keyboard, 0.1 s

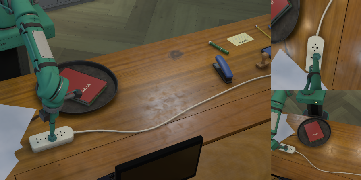R -264 1128 1029, -13 97 18, 65 22 -73, 0. Camera 1148, 3 65 76, 100 -4 0

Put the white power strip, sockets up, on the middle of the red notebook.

> d1 r10 s1
